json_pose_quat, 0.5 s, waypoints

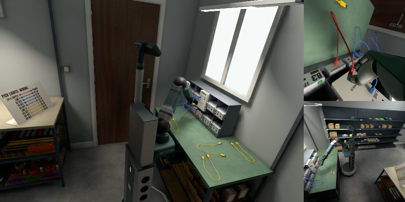R 668 325 195, 86 -19 -48, -1 93 -38, 4, tips 15 32 124, 16 57 126, 7 45 63. Base. Camera -506 -832 918, 44 79 -41, 89 -45 10
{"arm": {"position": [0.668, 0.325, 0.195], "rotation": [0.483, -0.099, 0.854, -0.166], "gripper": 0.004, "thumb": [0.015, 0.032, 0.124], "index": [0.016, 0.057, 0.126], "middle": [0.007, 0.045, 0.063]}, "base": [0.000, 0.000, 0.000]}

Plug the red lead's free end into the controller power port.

{"arm": {"position": [0.695, 0.346, 0.199], "rotation": [0.483, -0.104, 0.854, -0.166], "gripper": 0.000, "thumb": [0.016, 0.043, 0.121], "index": [0.018, 0.046, 0.122]}}
